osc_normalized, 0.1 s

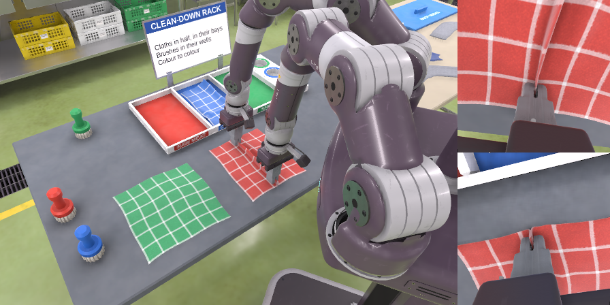R 436 -242 16, 0 0 -100, -57 -82 0, 3. L 280 -131 14, 0 0 -100, -57 -82 0, 2. Base. Camera 163 530 758, 26 -67 -70, -93 -36 1

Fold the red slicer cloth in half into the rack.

[0.002, 0.003, 0.020, 0.000, 0.000, 0.000, 0.91, 0.003, -0.001, 0.016, 0.000, 0.000, 0.000, 0.92, 0.000, 0.000, 0.000]
